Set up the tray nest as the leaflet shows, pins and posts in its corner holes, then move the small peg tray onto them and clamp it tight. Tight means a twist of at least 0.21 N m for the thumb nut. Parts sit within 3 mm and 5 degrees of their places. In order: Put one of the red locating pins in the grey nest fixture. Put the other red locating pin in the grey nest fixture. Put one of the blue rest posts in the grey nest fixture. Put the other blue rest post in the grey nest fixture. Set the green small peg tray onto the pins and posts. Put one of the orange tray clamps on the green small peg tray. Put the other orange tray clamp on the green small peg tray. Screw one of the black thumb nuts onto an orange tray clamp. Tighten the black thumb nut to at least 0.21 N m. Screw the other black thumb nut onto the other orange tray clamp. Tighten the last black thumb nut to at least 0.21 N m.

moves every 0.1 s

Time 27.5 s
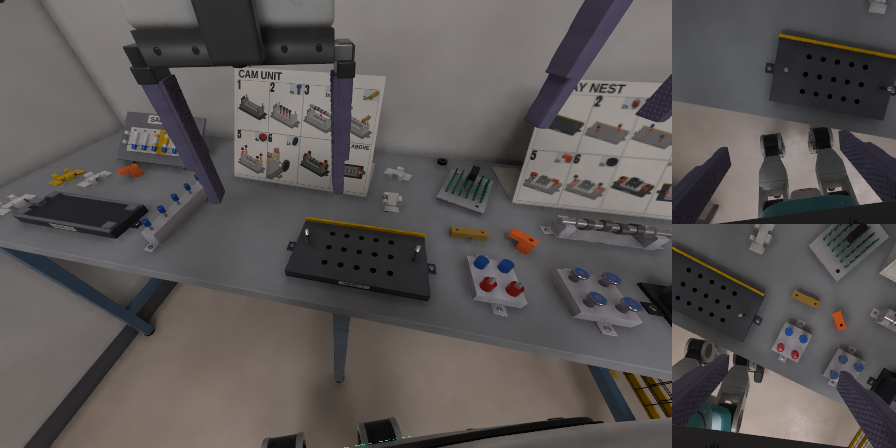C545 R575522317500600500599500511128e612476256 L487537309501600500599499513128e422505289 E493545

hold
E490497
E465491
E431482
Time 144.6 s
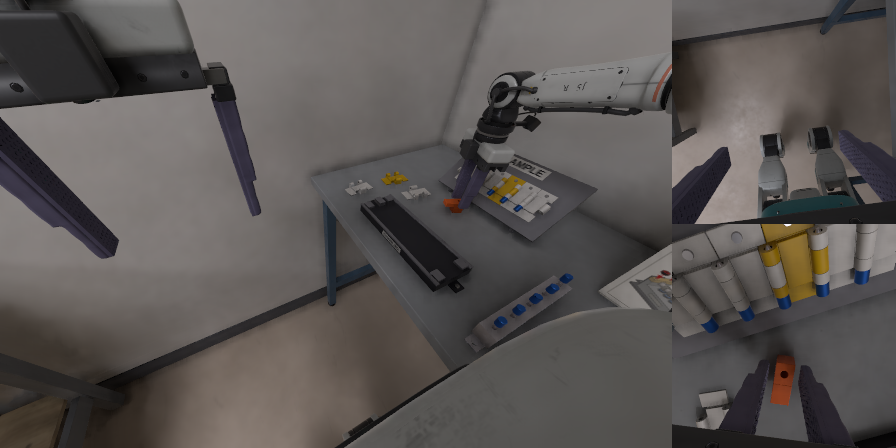C543 R589593375499600500499500400036e611507307 L464538299501600500590499545128e409506259 E474543

R500512499
R500510499
R500506500
hold
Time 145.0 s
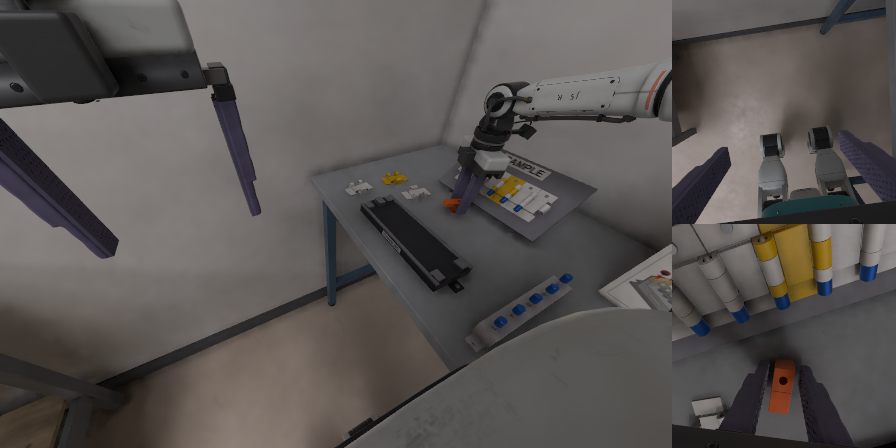C543 R589597375499600500498500400036e611509308 L464538299501600500590499545128e409506259 E474543

hold
hold
R500500500500500500490
hold
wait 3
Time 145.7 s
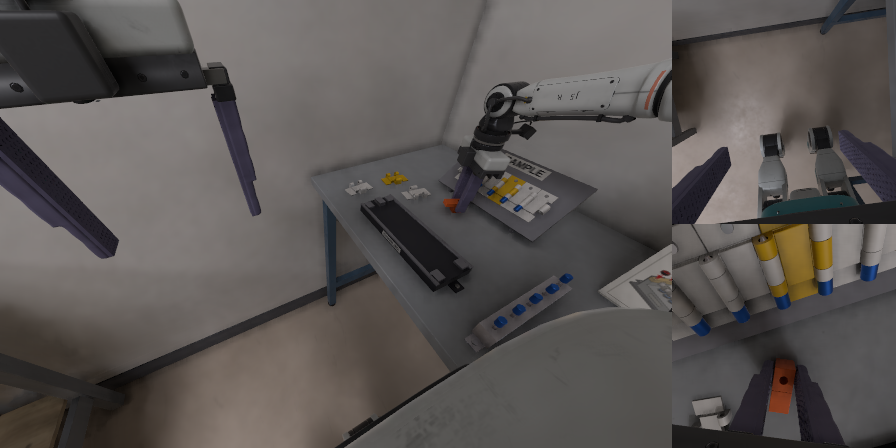C543 R589597375499600500498500400026e611509308 L464538299501600500590499545128e409506259 E474543

hold
R500500500500500500474
hold
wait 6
R500497500
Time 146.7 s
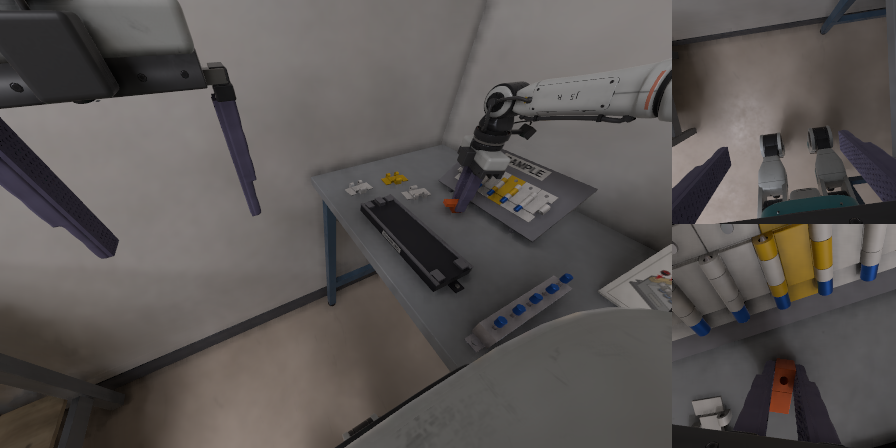C543 R589597375499600500498500400022e611509308 L464538299501600500590499545128e409506259 E474543

R500493500
R500484500
R500478500
R499484500
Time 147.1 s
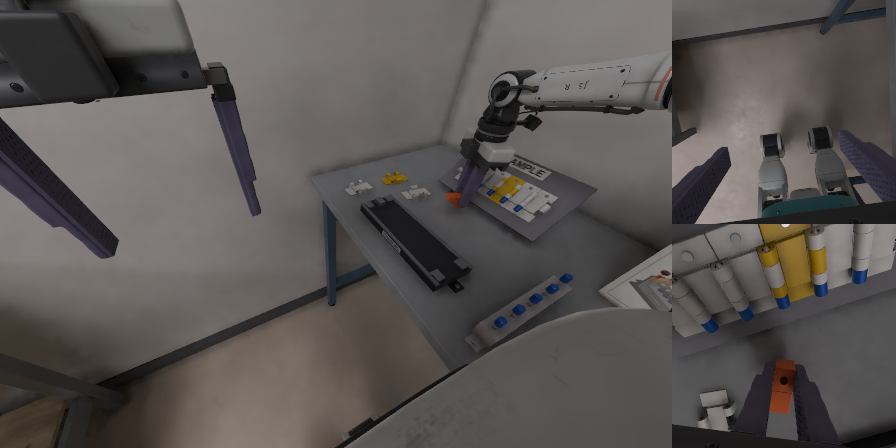C543 R589591375499600500498500400022e611507307 L464538299501600500590499545128e409506259 E474543

R500494500
hold
hold
R493481497500493500500
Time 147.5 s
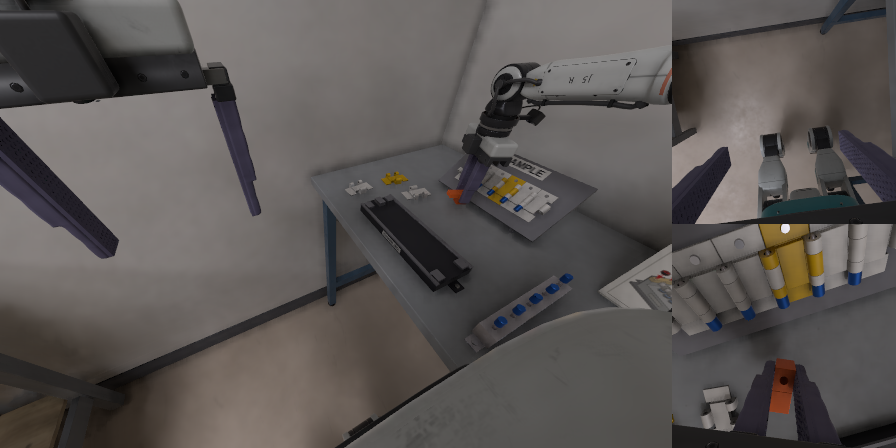C543 R589589375499600500498500400022e611506307 L464538299501600500590499545128e409506259 E474543

R486465494500485500500
R484471495500482500500
R486490497499482500500
R486499499499482500500
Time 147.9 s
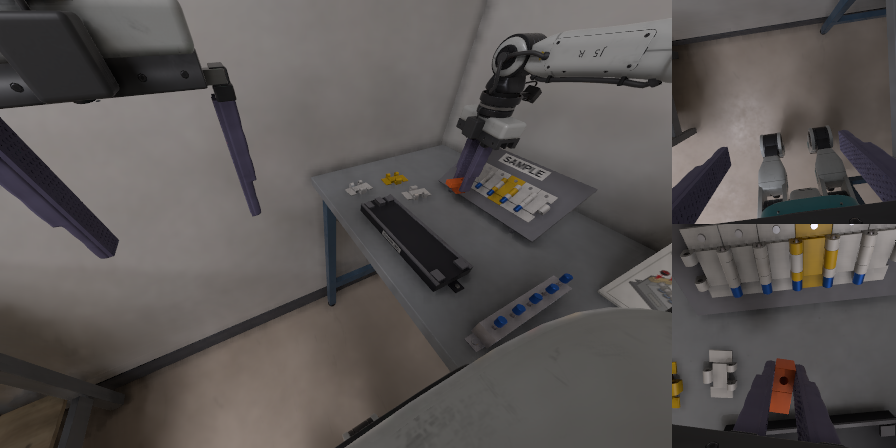C543 R583579373500600500523500403022e610502306 L464538299501600500590499545128e409506259 E474543

R485498499500482500500
R485497499500482500500
R486498499500482500500
R486498499500483500500
